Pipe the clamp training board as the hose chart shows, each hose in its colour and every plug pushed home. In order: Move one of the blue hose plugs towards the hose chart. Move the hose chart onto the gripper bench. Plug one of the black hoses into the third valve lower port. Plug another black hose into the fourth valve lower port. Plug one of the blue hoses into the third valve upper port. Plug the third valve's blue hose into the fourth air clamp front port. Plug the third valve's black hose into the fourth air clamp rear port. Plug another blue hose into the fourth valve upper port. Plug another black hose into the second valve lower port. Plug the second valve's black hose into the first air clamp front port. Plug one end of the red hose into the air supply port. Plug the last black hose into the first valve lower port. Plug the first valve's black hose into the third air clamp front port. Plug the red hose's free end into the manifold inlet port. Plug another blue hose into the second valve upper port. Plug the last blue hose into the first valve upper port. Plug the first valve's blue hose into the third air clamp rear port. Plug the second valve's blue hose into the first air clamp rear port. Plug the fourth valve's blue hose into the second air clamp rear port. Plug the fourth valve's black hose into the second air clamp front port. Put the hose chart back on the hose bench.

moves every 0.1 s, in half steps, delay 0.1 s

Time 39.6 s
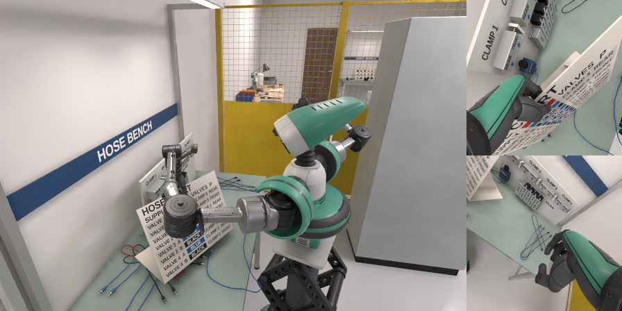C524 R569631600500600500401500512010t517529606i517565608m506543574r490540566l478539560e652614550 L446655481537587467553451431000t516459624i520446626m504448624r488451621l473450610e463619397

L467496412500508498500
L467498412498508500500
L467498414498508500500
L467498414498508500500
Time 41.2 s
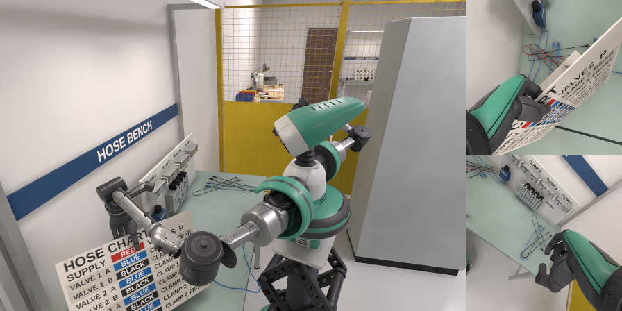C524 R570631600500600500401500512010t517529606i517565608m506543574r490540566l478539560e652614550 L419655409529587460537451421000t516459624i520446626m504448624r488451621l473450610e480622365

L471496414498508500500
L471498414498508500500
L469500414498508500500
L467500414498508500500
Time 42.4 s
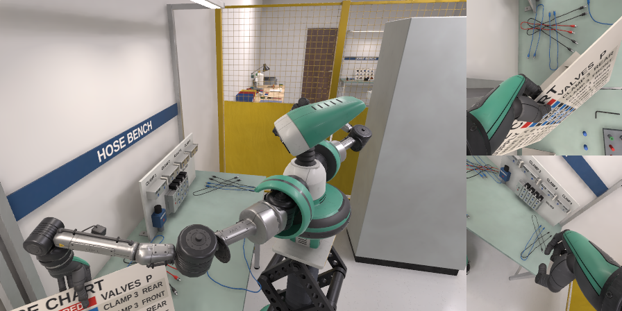C524 R570631600500600500401500512010t517529606i517565608m506543574r490540566l478539560e652613550 L403656365523587457525452416000t516459624i520446626m504448624r488451621l473450610e475620371

L500548500
L500544502
L500538502
L500532502
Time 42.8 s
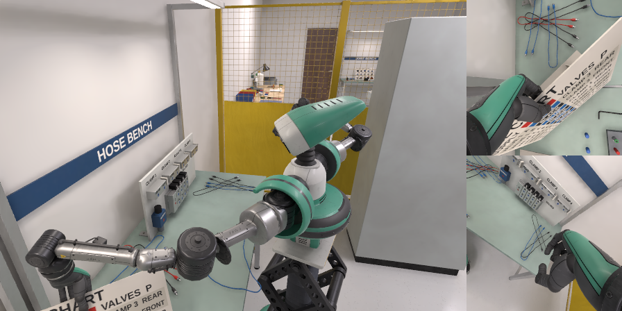C524 R569631600500600500401500512010t517529606i517565608m506543574r490540566l478539560e652613550 L403666364523587456525451416000t516459624i520446626m504448624r488451621l473450610e477623369

L500522500
L500514500
L500506500
hold
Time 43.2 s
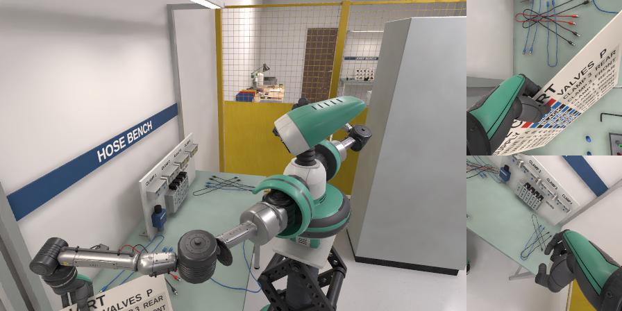C524 R570631600500600500401500512010t517529606i517565608m506543574r490540566l478539560e652613550 L403670365523587456525451416000t515459624i520446625m504448624r488451621l473450610e477623369

hold
Lt500475489i499518492m501505497r500501500
L500502498t500491497i500506498m500502499
L498490504t499500500i498500500m500499500r500499500
L494472512t498501500i496498500r500498500l500498500
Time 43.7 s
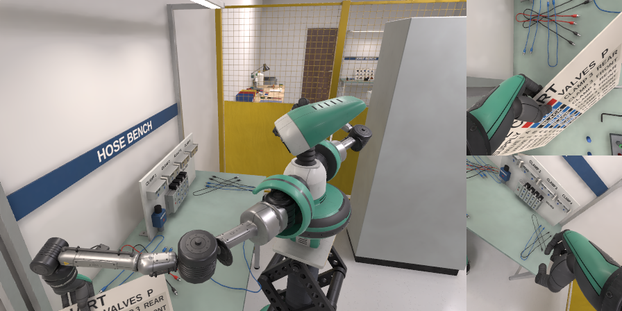C524 R570631600500600500401500512010t517529606i517565608m506543574r490540566l478539560e652613550 L403670365523587456525451416000t517460624i523446626m504449624r488451621l473450610e477623369

L488446526m500498500r500498500l500497500
L482424536t499502499i499498499m500498499r500497500l500496500
L480410540t499505499i499495499m500494500r500492500l499493500
L480412536t499511500i500487499m500488500r500487500l500487500
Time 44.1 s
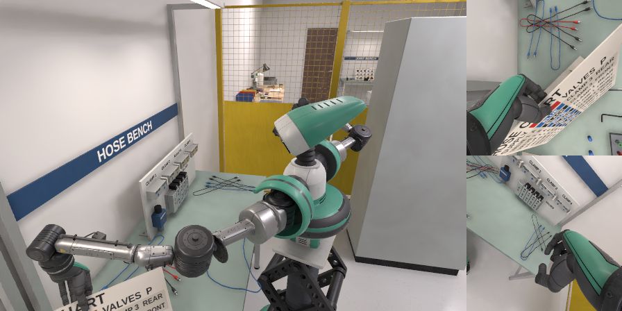C524 R570631600500600500401500512010t517529606i517565608m506543574r490540566l478539560e652613550 L400658370523587456525452416003t516462624i520442626m504445624r488448621l473446610e472619376

L488442522t500516501i501483499m500486501r500484500l500485500
L496476508t500515501i501486500m500485501r500483500l499483500
Li501493500l500487500
hold
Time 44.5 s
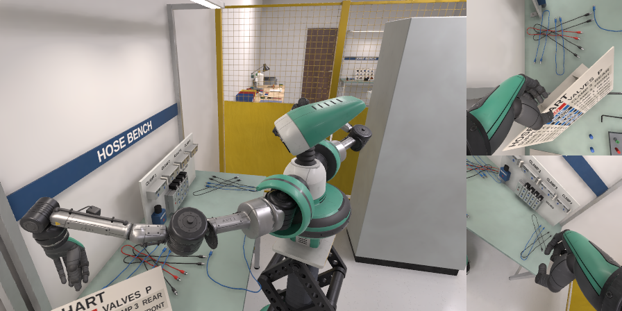C524 R570631601500600500401500512010t517529606i517565608m506543574r490540566l478539560e652613550 L398648374523587456525451416037t515479625i521425625m504428625r488428621l472427610e469615382

Lm500498500l501497499
hold
L500500502
hold
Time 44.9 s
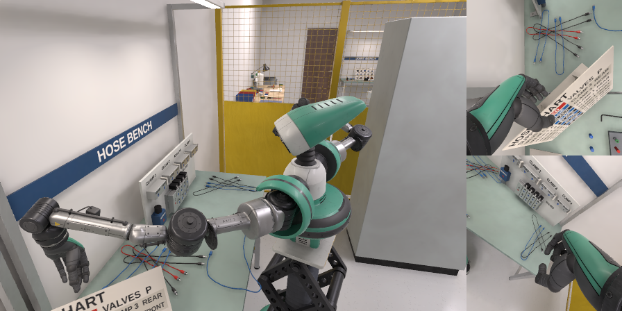C524 R570631600500600500401500512010t517529606i517565608m506543574r490540566l478539560e652613550 L398648374523587456525451416042t515481625i521425625m504425625r488425621l473422609e469615382

L498500500
hold
hold
hold
